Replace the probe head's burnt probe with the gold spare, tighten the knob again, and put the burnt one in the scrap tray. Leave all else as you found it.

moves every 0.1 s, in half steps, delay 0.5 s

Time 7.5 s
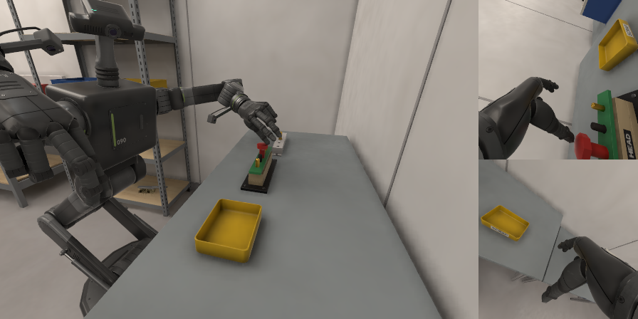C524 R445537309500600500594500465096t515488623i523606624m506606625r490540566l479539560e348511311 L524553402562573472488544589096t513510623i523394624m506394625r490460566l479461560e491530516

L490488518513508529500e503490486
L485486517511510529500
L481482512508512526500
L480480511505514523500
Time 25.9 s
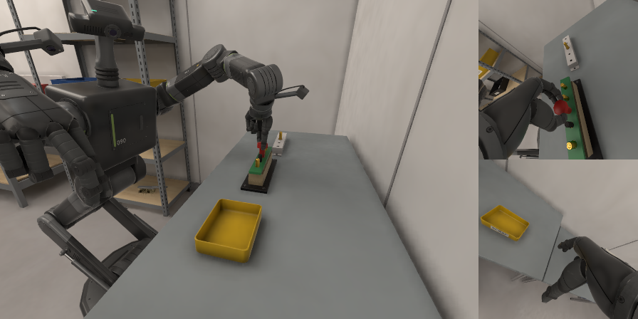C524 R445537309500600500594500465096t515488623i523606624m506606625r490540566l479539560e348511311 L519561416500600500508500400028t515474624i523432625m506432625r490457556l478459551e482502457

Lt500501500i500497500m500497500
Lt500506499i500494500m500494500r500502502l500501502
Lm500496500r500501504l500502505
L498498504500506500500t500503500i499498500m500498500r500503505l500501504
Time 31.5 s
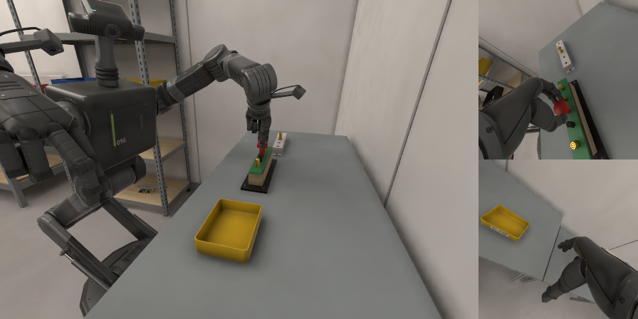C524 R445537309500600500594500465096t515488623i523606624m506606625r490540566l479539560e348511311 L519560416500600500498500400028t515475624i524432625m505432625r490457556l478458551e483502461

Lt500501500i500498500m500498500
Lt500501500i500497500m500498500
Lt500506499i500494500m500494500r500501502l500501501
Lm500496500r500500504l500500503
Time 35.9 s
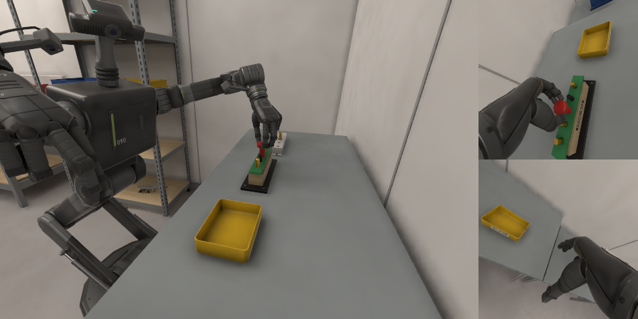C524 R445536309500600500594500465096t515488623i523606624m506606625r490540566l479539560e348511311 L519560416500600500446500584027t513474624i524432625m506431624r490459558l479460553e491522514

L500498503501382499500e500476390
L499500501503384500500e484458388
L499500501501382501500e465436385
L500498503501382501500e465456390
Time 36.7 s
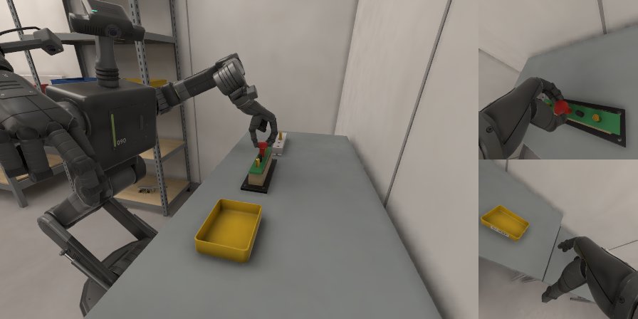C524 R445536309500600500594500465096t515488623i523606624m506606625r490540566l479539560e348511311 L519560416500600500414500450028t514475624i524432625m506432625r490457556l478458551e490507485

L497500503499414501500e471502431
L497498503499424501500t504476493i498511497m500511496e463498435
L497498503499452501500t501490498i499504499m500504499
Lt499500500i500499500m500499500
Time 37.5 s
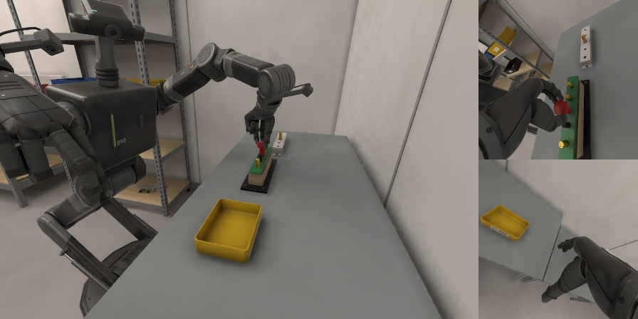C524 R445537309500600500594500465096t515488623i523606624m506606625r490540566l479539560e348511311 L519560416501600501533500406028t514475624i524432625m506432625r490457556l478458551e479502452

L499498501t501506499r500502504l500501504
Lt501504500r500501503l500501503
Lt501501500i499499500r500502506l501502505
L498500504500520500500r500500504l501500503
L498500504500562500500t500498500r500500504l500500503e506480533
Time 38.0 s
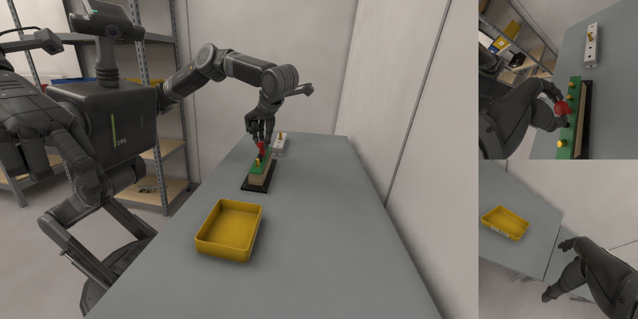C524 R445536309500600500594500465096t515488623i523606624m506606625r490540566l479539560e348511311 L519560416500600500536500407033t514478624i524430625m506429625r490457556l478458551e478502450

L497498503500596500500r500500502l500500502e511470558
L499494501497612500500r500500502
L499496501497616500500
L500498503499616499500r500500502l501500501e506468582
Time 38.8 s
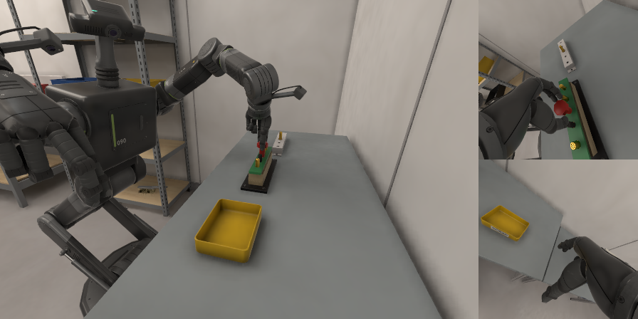C524 R445536309500600500594500465096t515488623i523606624m506606625r490540566l479539560e347511311 L519560416499600500482500402041t515481624i523426625m506425625r490459564l478460558e479496459

L497496503500616500500
L497498503500614500500
L500500503499612501500e509546596
L501500504499606501500
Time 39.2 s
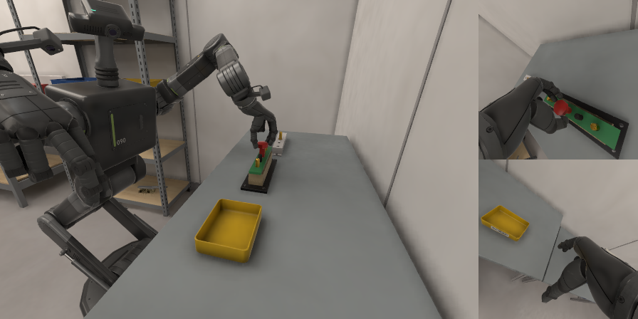C524 R445536309500600500594500465096t515488623i523606624m506606625r490540566l479539560e347511311 L519560416499600500417499445040t515481624i523426625m506425625r490460566l479460559e482493478

L501500504499600501500
L500498503499596501500
L500500503499594501500
L501500501499594501500e528592506
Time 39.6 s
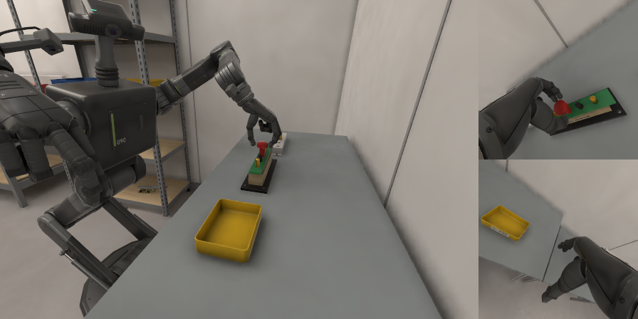C524 R445536309500600500594500465096t515488623i523606624m506606625r490540566l479539560e348511311 L519560416500600501402500520040t515481624i523426625m506425625r490460566l479461560e485497499

L501500501499598501500e534604487
L501502504499602501500
L498498504499608501500
L497498503499598501500t500496500i500504500m500504500
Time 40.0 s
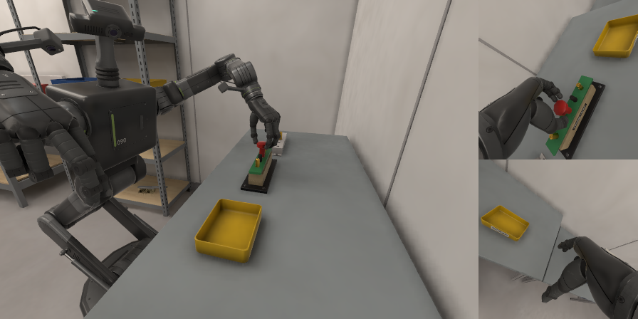C524 R445536309500600500594500465096t515488623i523606624m506606625r490540566l479539560e348511311 L519560416500600501439499579040t515481624i523426625m506425625r490460566l479461560e487508512

L497498500497560500500t500491500i500509500m500510500
L499498501499524499500t501492499i500504499m500504499l500500499
L498498504501506499500t502475493i499510497m500510496r500500497l501499498
L498498504501504499500t504459482i498518494m499517492l501500497
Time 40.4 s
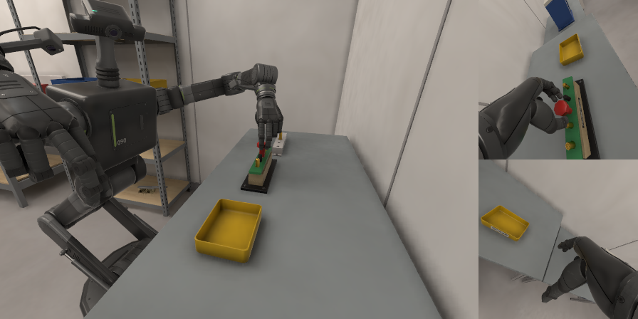C524 R445536309500600500594500465096t515488623i523606624m506606625r490540566l479539560e347511311 L519560416500600501500499600040t515481624i523426625m506425625r490460566l479461560e492525510

L499498501500504500500t506453476i497523492m499522490r500500497l501499497
R499498501 L497496500500486500500t506455477i497523492r500500497
L497496500500444500500t506453475i497526490m500524489r500500497l500500498
L497498500500408500500r500500497l500500498e481472565
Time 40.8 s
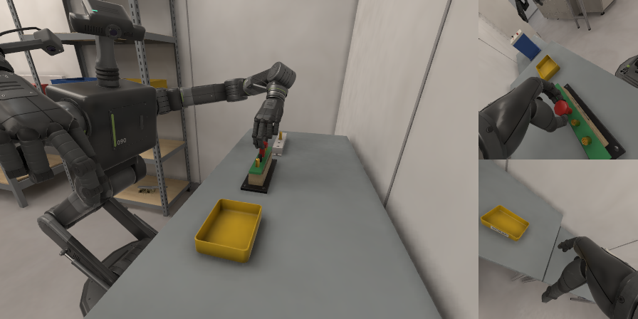C524 R445537309500600500594500465096t515488623i523606624m506606625r490540566l479539560e347511311 L519560416500600499544501590031t515477624i524431625m506431625r490460566l479461560e495529502

L497498500499396499500t505455477i497524491m500522490r500500497l500500498e476452562
L499498501499398499500t506459481i496520494m498520492l500499498
L499498501497402500500t507462483i495518494m498519492r500499497l500499498
L499498501499402501500t507465485i495516495m498518493l500499498e483448505
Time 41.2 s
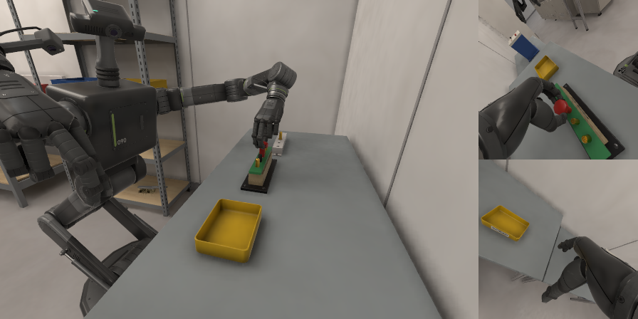C524 R445536309500600500594500465096t515488623i523606624m506606625r490540566l479539560e347511311 L519560416500600500543500590027t515474624i523431624m505432624r490460562l479460556e495529501

L500498500500400500500t507467487i497516495m499516494l500499498
L500498500500396500500t506468488i498516495m499515494r500499499
L500498500500392500500t506469489i498515496m500515495l500499499e497446439
L500498500500386500500t505470489m500514495r499498499
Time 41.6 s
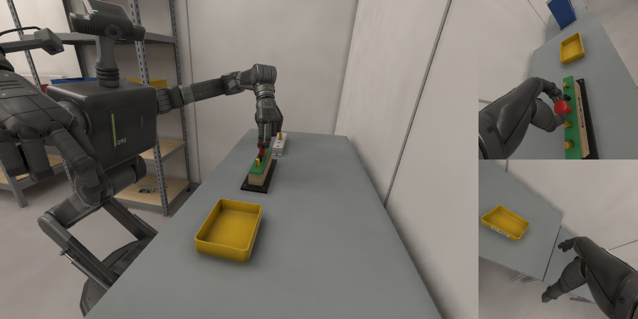C524 R445536309500600500594500465096t515488623i523606624m506606625r490540566l479539560e347511311 L519560416500600501480499598027t513474624i526433624m508431624r490460559l479460554e491522513

L499498501501384499500i497514496e497450404
L499498501501382499500t505470490
L500498503501382499500t505469489i498515496e489464387
L500498503501380501500t505468488i498516495m500515494
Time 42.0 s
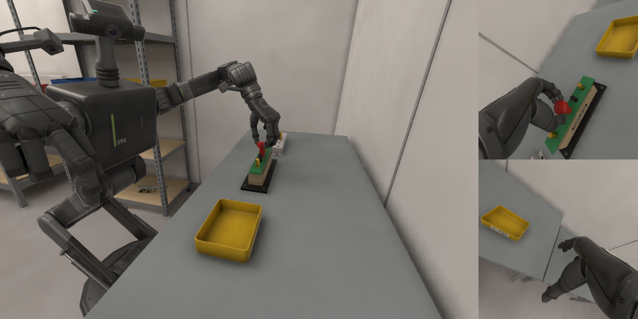C524 R445536309500600500594500465096t515488623i523606624m506606625r490540566l479539560e348511311 L519560416499600500423499564027t514474624i524432625m506432624r490459557l478459551e489512511

L500498503501382501500e480480386
L500498503501382501500e480494392
L499498501501380501500t506467487e481508402
L499498501501382501500e482520412
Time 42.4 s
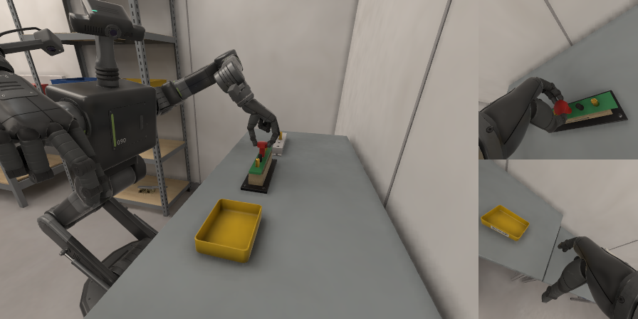C524 R445537309500600500594500465096t515488623i523606624m506606625r490540566l479539560e348511311 L519560416500600499400500492028t515475624i524432625m506432625r490457556l478458551e488503494

L498498504501386501500e482520418
L497498503501402501500e473510429
L497498503499414501500e471502431
L497498503499432501500t503477493i498511497m500510497e465498437
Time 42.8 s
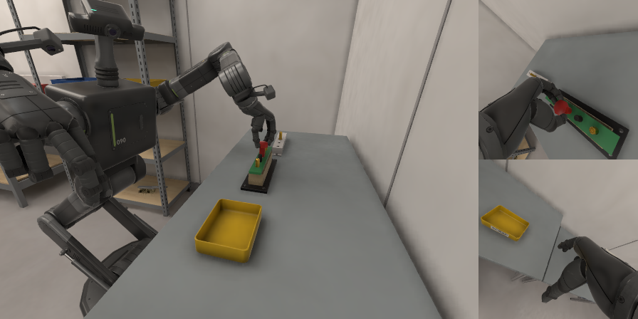C524 R445536309500600500594500465096t515488623i523606624m506606625r490540566l479539560e348511311 L519560416500600500437500423028t515475624i524433625m506432625r490457556l478458551e485499472

L499498501499462501500t500494499i500503499m500502499
L499498501t500501500i500499500m500499500
Lt500501500i500499500m500499500
Lt500502500i500498500m500498500
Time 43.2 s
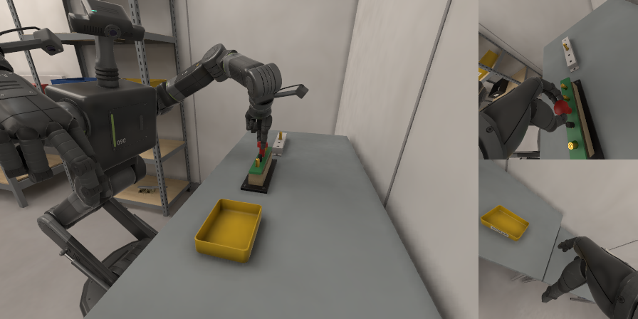C524 R445536309500600500594500465096t515488623i523606624m506606625r490540566l479539560e348511311 L519560416500600500507500400028t515475624i524432625m506432625r490457556l478458551e481502457

Lt501502500i500498500m500498500
Lt501506500i500494500m500494500r500501502l500501501
Lt500504500i499495500m500495500r501503503l501503503
L497498503500502500500t500502500i499497500m500498500r500502506l500501504
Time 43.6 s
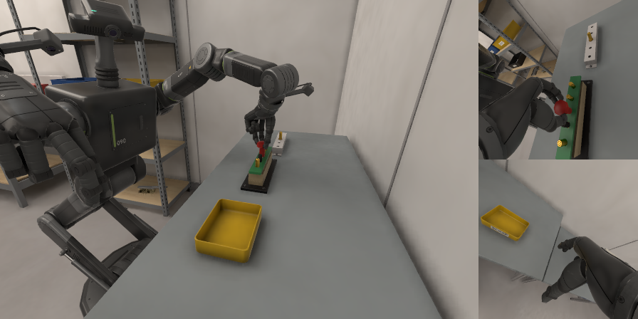C524 R445537309500600500594500465096t515488623i523606624m506606625r490540566l479539560e348511311 L519560416500600500536500407030t515476624i524431625m506431625r490457556l478458551e477501449

L498498504500532500500r500501504l500501503e504490518
L498498504500574500500r500500503l501501505e512478547
L498496504499604499500r500500502
L499496501499614499500r500500502l501500504
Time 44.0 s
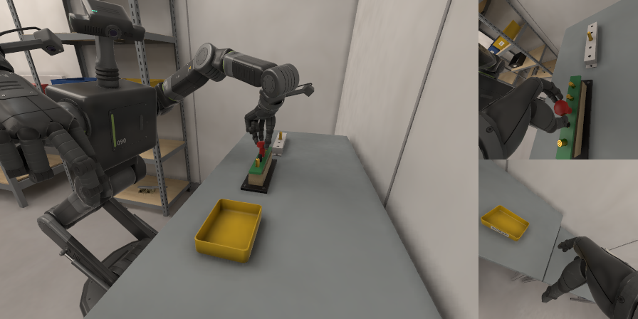C524 R445536309500600500594500465096t515488623i523606624m506606625r490540566l479539560e348511311 L519560416500600500536500407039t515481624i524427625m506426625r490458557l478459551e477502449

L499496501500616500500r500500502l500500502e500458572
L499498501500614500500r500500502e516480590
L499498501499612501500r500500502e529502603
L500498503499614501500
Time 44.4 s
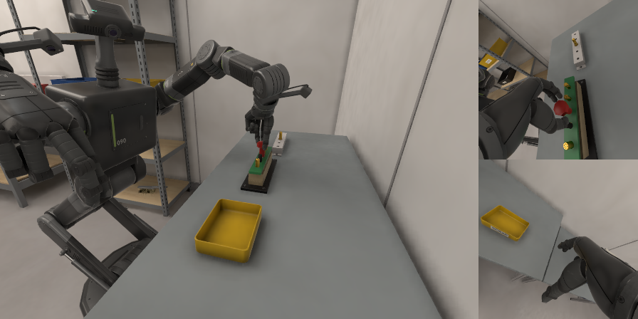C524 R445536309500600500594500465096t515488623i523606624m506606625r490540566l479539560e348511311 L519560416499600500505500400041t515482624i523425625m506426625r490460562l479461557e478499453

L500498503499614499500r500500501
L497496503499614499500
L497498503499614499500e511528611
L498500504500614500500
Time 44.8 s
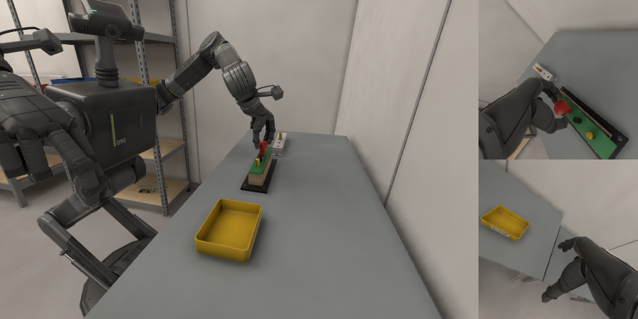C524 R445536309500600500594500465096t515488623i523606624m506606625r490540566l479539560e348511311 L519560416500600500433500426041t515482624i523425625m506426625r490460565l479461559e479492468

L500500503499610501500e508544592
L501500504499604501500
L500498503499600501500
L500500503499596501500
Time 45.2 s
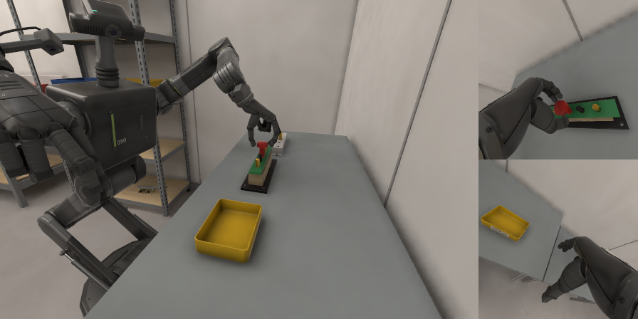C524 R445536309500600500594500465096t515488623i523606624m506606625r490540566l479539560e348511311 L519560416500600500400500496041t515482624i523425625m506426625r490460566l479461559e484494490

L501500501497588500500t500498500i500501500m500501500e522574523
L503500503497560500500t500492500i500507500m500507500
L501500504499530501500t500495500i500505500m500504500
Lt501488498i500505499m500505499r500500499l500500499
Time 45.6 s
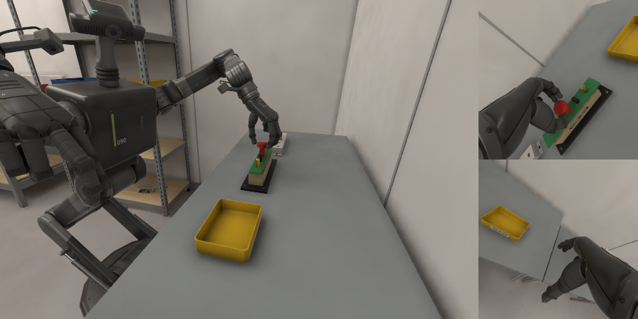C524 R445536309500600500594500465096t515488623i523606624m506606625r490540566l479539560e348511311 L519560416500600501424499565041t515482624i523425625m506426625r490460566l479461559e485502508

L497498503500504500500t502472491i499511497m500511496r500500497l501499498
Lt505456479i498520493m499520491l501500497
L499496501500500500500t506454476i497523492m499522490r500500497l501499497
L500496500500470500500t506453475i497526491m499525489r500500497
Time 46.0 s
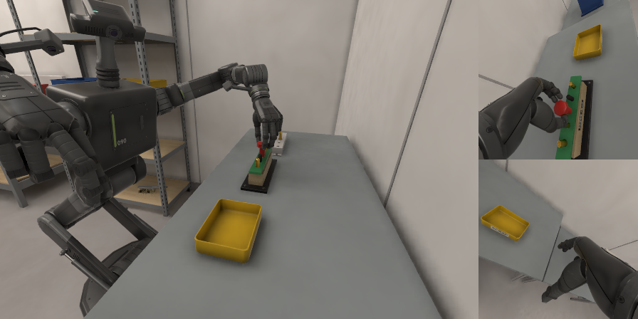C524 R445537309500600500594500465096t515488623i523606624m506606625r490540566l479539560e348512311 L519560416500600500465500594034t515478624i523429625m506429625r490460566l479461559e489515514

L499496499500436500500r500500497l500500498
L499496499500410500500r500500497l500500498
L500498500500402500500t505456478i496523492m502520491l500500498
L500498500500396500500t504462484i496519494m503517493r500499497l500499498e490438440
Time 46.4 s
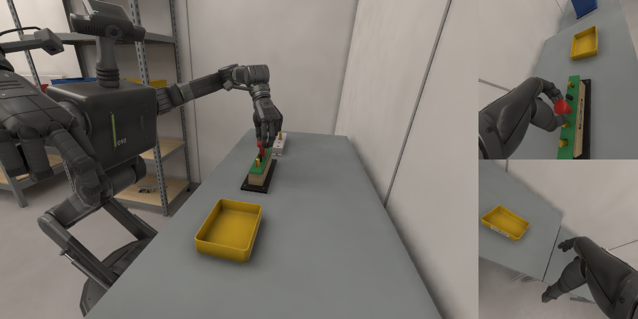C524 R445536309500600500594500465096t515488623i523606624m506606625r490540566l479539560e348512311 L519560416500600500468500595027t515474623i524431624m505431624r490460563l479461557e489516514

L500498500500394500500t504465486i497517495m502515494l500499498
L500498500501392499500t504468487i497515495m501514494l500499498
L500498500501392499500t504470489i497514496m500513495r500499499e493460399
L500498500501390499500t504472490i497513496l500499499
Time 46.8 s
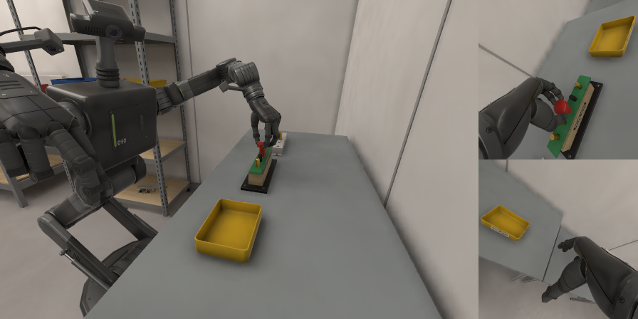C524 R445536309500600500594500465096t515488623i523606624m506606625r490540566l479539560e348512311 L519560416499600500431499573026t515474624i525432625m503433624r490460560l479460554e487510513

L500496503501390499500t504473491m500512495r499499499
L500496503501390499500t505473491r499499499e493496397
L500498503501392499500t505471490m500513495r499499499
L500496503501392499500t505469489i498515496r500499499
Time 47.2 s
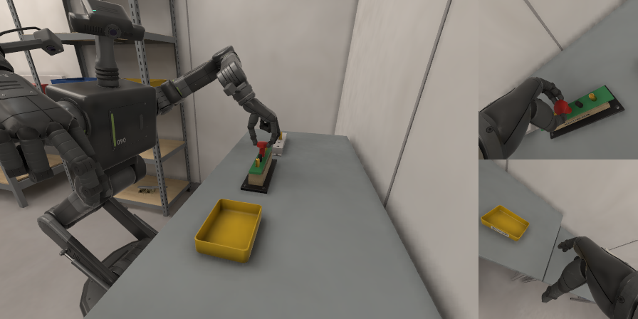C524 R445537309500600500594500465096t515488623i523606624m506606625r490540566l479539560e348511311 L519560416499600500401499510027t514474624i524432625m506432625r490459557l478459552e486500500

L500496503500392500500t505467487i497516495m500515494e495526416
L500496503500414500500t505465487i497517495
L500492503501452499500
L497492503t505465486m500516494
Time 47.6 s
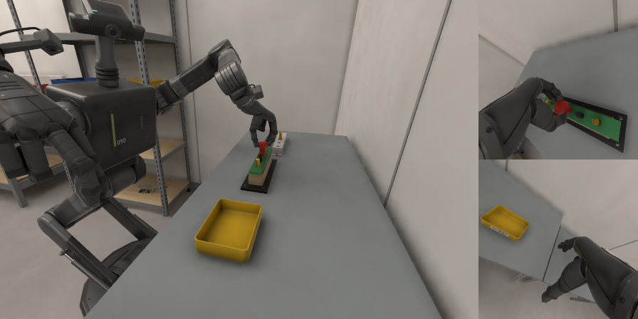C524 R445537309500600500594500465096t515488623i523606624m506606625r490540566l479539560e348511311 L519560416499600500419499441028t514475624i524432625m506432624r490458556l478458551e485496480

L497492503
Lt504467487m501515494
hold
Lt502468488
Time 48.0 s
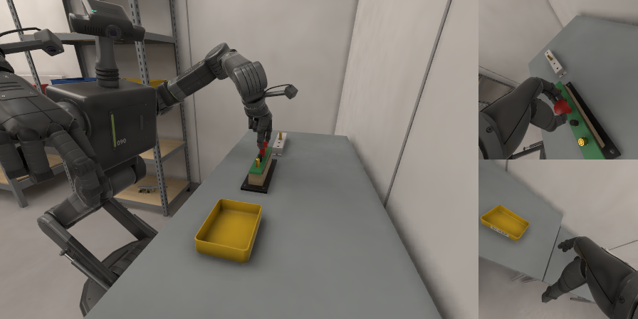C524 R445537309500600500594500465096t515488623i523606624m506606625r490540566l479539560e348511311 L519560416499600499470499404027t515474624i524431625m505432624r490457556l478458551e484501465

hold
L498488504t502469489i497517495m500514495
L498478504500504500500
L500472503500512500500
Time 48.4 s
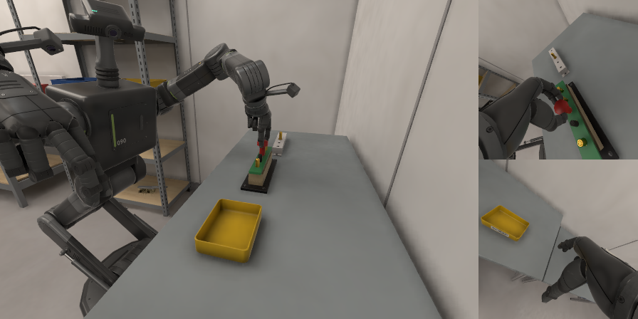C524 R445536309500600500594500465096t515488623i523606624m506606625r490540566l479539560e348511311 L519559416500600500473500404027t516474624i524431625m506432625r490457556l478458551e484501464

L500474503500524500500
L500472503500532500500
L501470501499538499500t502470489i498516495m500513495
L510474499499540499500
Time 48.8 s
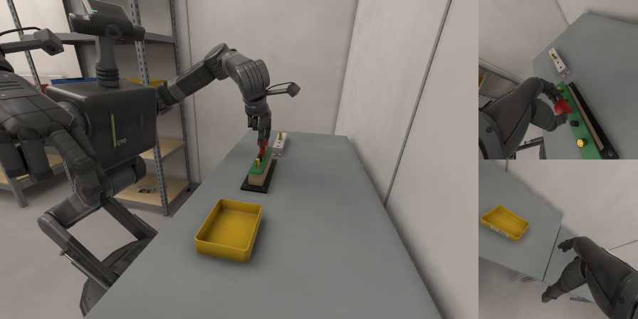C524 R445537309500600500594500465096t515488623i523606624m506606625r490540566l479539560e348511311 L519558416500600500473500404027t516474624i524431625m506432625r490457556l478458551e484501464

L517480498500542500500e495484518
L528488495500542500500e500492514
L537496492500542500500e504500516
L543500493499540501500e507506516
